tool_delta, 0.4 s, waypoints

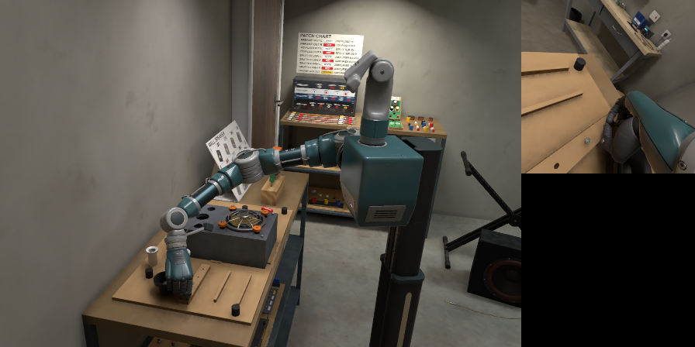R -201 807 1032, 1 100 0, 29 0 -96, 0, tips 17 35 106, 19 54 108, 6 43 72, -10 40 64, -21 39 58. Base. Camera 836, 1 37 93, 100 -2 0

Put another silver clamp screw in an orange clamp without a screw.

R501500493500500500501t500502500i500498500m500500499r500501498l500500500 B500500500
